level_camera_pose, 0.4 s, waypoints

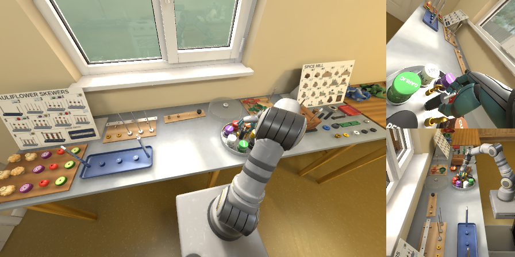R 284 542 464, -1 100 1, -89 -2 46, 28, tips 13 19 105, 17 59 105, 4 60 105. Base. Camera 634, 0 75 66, 100 0 0
R571636366499600501411498546028t500500500i500500500m500500500 B500500500

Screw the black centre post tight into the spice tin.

R571638366499600499409499459028
